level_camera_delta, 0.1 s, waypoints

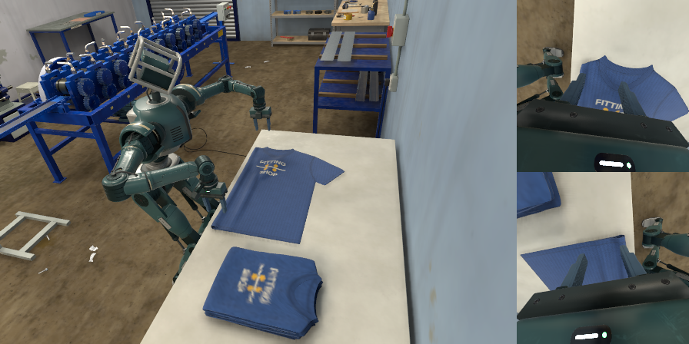R -228 879 997, 7 100 -2, -96 8 28, 60. L -35 882 1656, 7 100 -2, 96 -7 -27, 60. Base. Camera 1817, -4 58 81, 100 7 0

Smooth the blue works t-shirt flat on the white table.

R506485501502500508500 L504485497503500508500 B500500500
